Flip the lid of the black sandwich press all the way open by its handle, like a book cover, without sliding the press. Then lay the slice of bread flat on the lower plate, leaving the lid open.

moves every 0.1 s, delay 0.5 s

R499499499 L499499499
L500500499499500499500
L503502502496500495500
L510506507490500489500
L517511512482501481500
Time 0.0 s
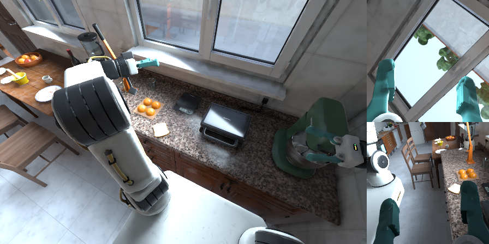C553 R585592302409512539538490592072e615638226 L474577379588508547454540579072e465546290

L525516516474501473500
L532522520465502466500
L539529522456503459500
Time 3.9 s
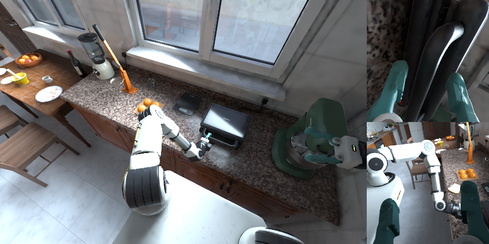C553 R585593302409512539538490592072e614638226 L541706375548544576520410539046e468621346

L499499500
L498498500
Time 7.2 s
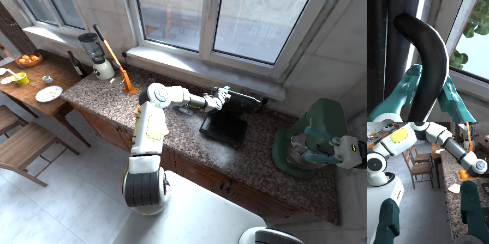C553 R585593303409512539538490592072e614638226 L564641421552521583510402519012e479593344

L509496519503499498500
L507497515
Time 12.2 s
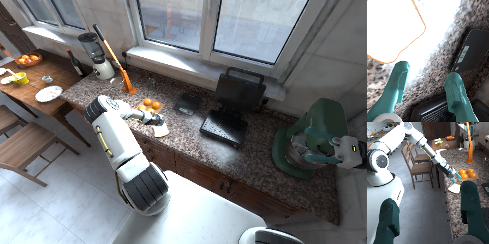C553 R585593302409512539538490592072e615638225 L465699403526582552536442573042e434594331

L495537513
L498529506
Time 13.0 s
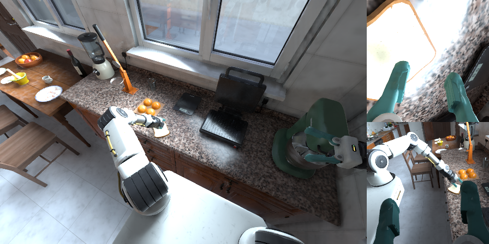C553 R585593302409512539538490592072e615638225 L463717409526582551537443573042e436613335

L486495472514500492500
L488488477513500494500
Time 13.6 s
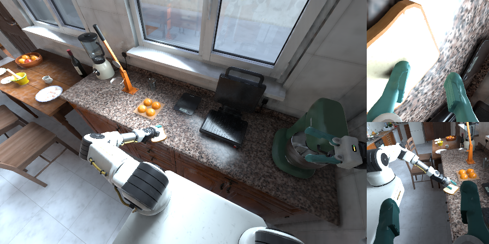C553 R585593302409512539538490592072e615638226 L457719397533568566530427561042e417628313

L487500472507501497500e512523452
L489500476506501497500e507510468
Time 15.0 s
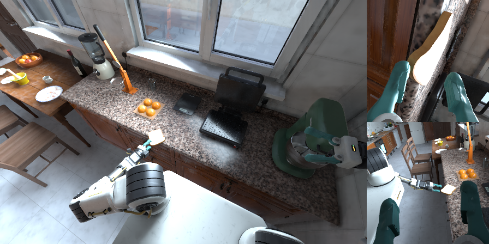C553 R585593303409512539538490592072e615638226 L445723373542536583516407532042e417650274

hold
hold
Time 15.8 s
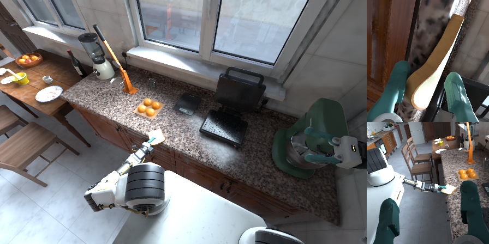C553 R585593303409512539538490592072e615639226 L449727382542534584515406530042e422656281

L500500500
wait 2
L500499499500500500467
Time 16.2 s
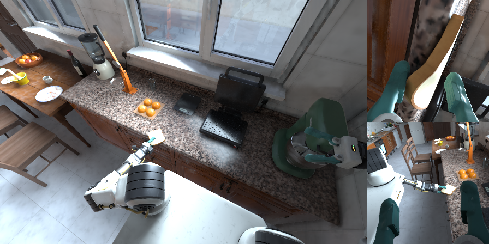C553 R585593303409512539538490592072e615638226 L449727382542534584515406530042e422656281

hold
hold
hold
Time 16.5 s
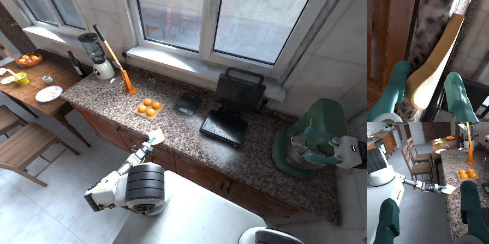C553 R585593303409512539538490592072e615639226 L450727382542534584515406530042e422656281

hold
hold
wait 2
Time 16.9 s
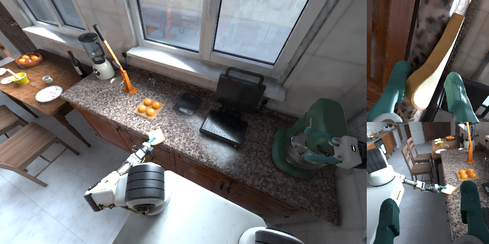C553 R585593303409512539538490592072e615639226 L450727382542534584515406530042e422656281

L500498500
L500493501
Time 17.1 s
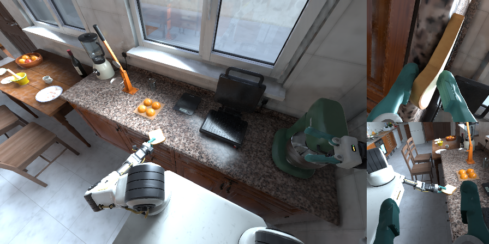C553 R585593303409512539538490592072e615639226 L450727382542534584515406530011e422656281

L500486501
L501478502
L502471504499500501500
L505464510496500502500
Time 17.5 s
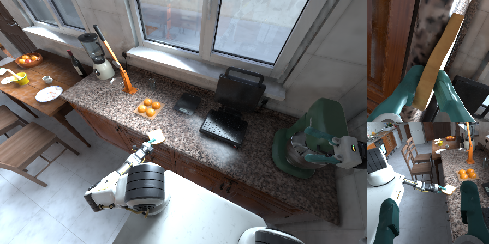C553 R585593303409512539538490592072e615639226 L450727382542534584515406530008e422656281

L508459516494500503500
L512457522493500503500
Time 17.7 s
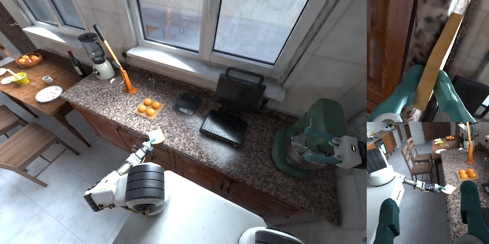C553 R585593303409512539538490592072e615638226 L450726382542534584515406530008e421656281

L513456526493500504500
L515457528493501504500
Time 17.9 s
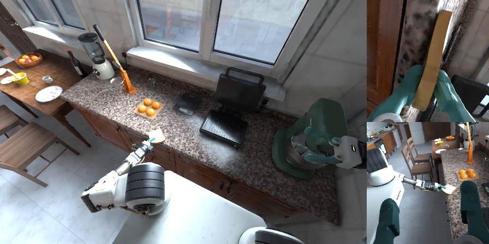C553 R585593303409512539538490592072e615638226 L450721383542534584515406531008e418652279

L514461527494501503500
L510473518
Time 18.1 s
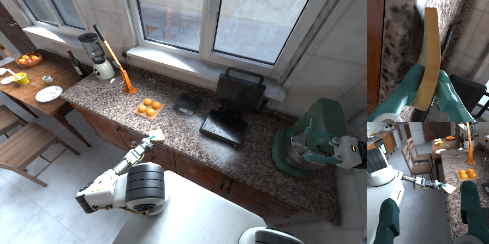C553 R585593303409512539538490592072e615639226 L451714385541538583517407534008e415647281

hold
L500497500
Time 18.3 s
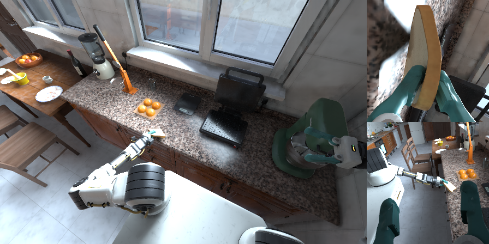C553 R585593303409512539538490592072e615639226 L453706390540543581519410539008e412640286

hold
hold
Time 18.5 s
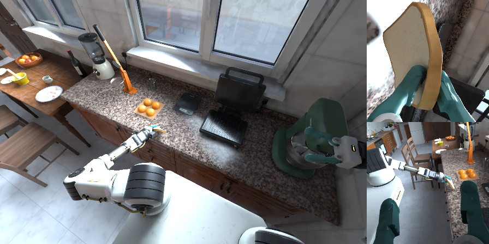C553 R585593303409512539538490592072e615639226 L455700394540547579521412542008e411636289

hold
hold
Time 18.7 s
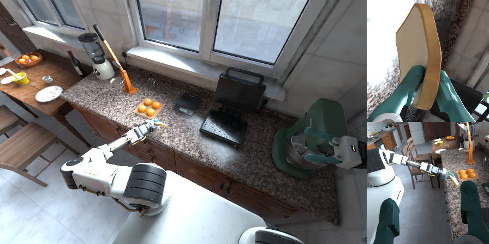C553 R585593302409512539538490592072e614639226 L458694398539550577522413544008e410630295

hold
hold
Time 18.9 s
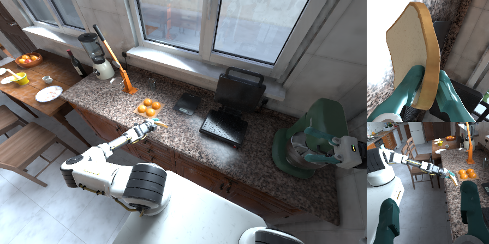C553 R585593302409512539538490592072e614638226 L458693399539550577522413544008e410630295

hold
hold
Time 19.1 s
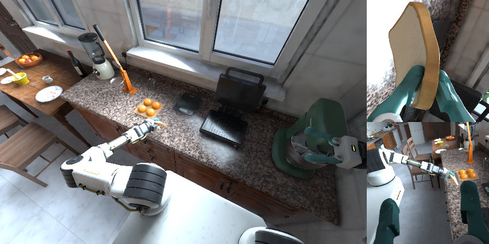C553 R585593303409512539538490592072e615639226 L458693399539550577522413544008e410630296

hold
hold
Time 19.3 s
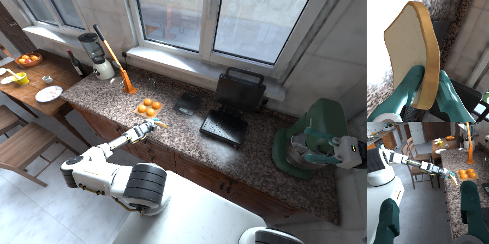C553 R585593302409512539538490592072e615638226 L458693399539550577522413544008e410630295

hold
L499499499
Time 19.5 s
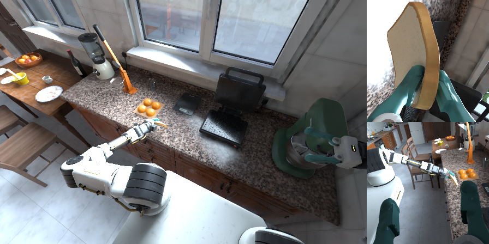C553 R585593302409512539538490592072e615638226 L458693399539550577522413544008e410630295

hold
hold
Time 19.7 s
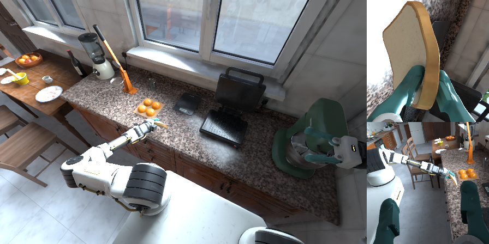C553 R585593302409512539538490592072e615638226 L458693399539550577522413544008e410630295

hold
hold
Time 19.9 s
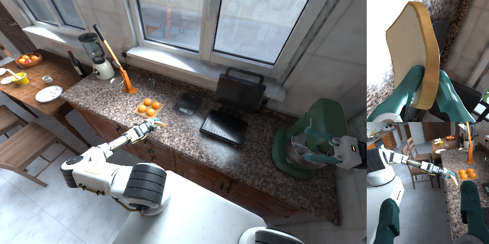C553 R585593302409512539538490592072e615638226 L458693399539549577522413544008e410630295

hold
hold
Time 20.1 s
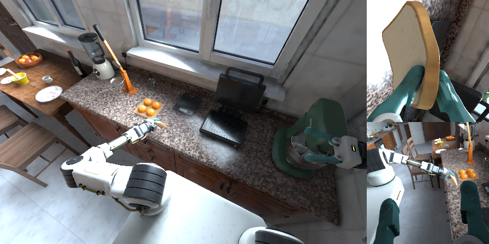C553 R585593302409512539538490592072e615638226 L458693399539549577522413544008e410630295

hold
hold
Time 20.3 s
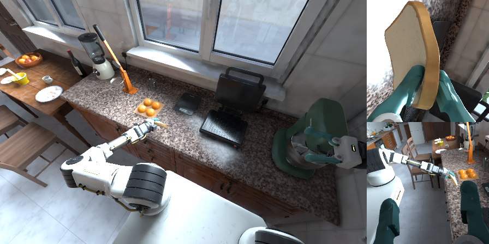C553 R585593302409512539538490592072e615638226 L458693399539550577522413544008e410630295

hold
hold
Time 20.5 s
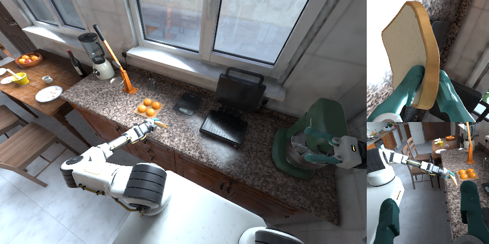C553 R585593302409512539538490592072e615638226 L458693399539550577522413544008e410630295

hold
hold
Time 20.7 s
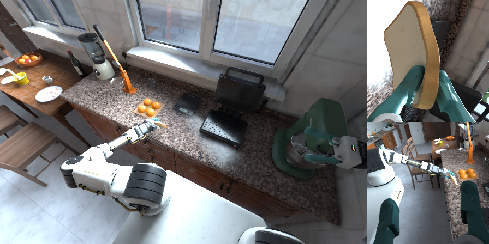C553 R585593302409512539538490592072e615638226 L458693399539550577522413544008e410630295

hold
hold
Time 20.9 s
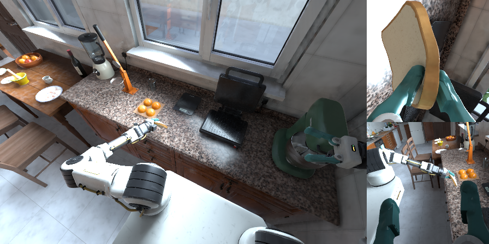C553 R585593302409512539538490592072e615638226 L458693399539550577522413544008e410630295

hold
hold
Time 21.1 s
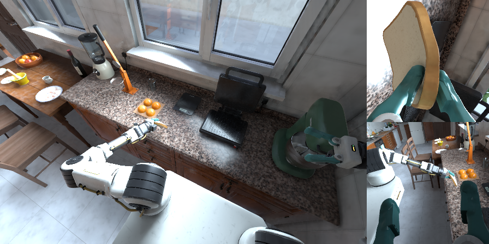C553 R585593302409512539538490592072e615638226 L458693399539550577522413544008e410630295

hold
hold
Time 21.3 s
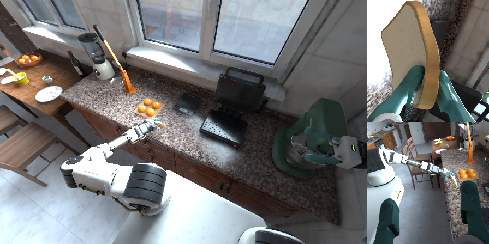C553 R585593302409512539538490592072e615638226 L458693399539550577522413544008e410630295

L520495503499500501500
L540490507498501501500
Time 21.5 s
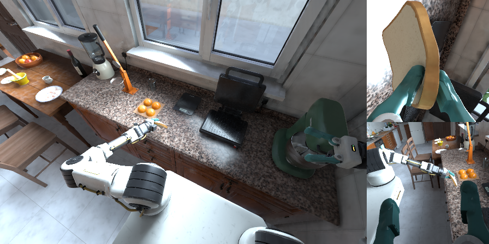C553 R585593302409512539538490592072e615638226 L458693399539550577522413544008e410630295

L553487509
L554487510499502501500
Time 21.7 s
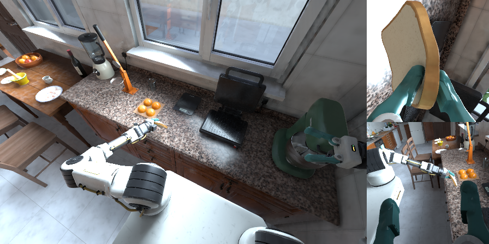C553 R585593302409512539538490592072e615638226 L458693399539550577522413544008e410630295

L554487510499502501500e516516525
L553487509499502501500
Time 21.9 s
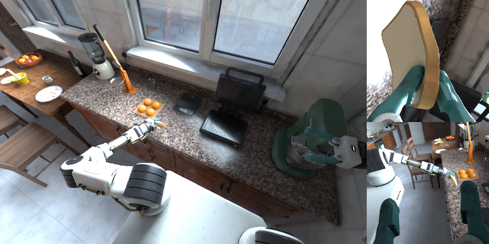C553 R585593302409512539538490592072e615638226 L458693399539550577522413544008e410630295

L553486509499502500500
L552486509499502500500
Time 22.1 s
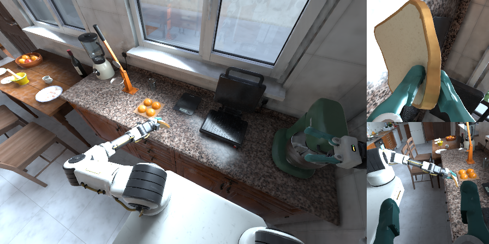C553 R585593303409512539538490592072e615638226 L467691401540551576523414545008e412632300

L552487509499502500500
L553488508499502501500e528507531
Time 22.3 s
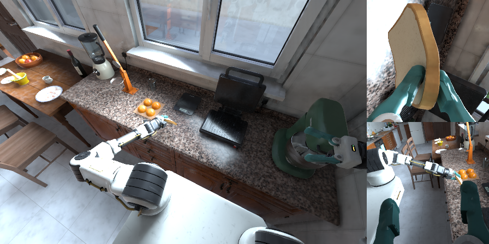C553 R585593302409512539538490592072e614638226 L475689402540552576524414546008e413634303

L553491506499502501500e531508529
L554494504499502501500e534507528
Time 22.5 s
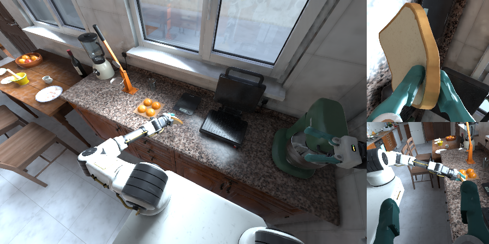C553 R585593302409512539538490592072e614638226 L488686405541553574526415546008e419637311

L554497503499502501500e537505527
L554498502498502501500e539503526
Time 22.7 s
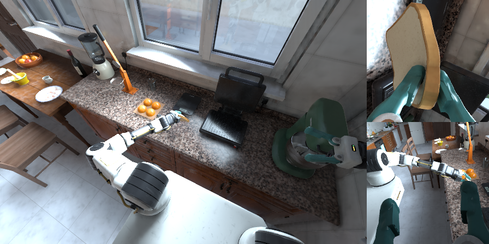C553 R585593302409512539538490592072e614638226 L496684406542554573526416547008e421638314

L555499501498502501500e542502524
L554499501499502501500
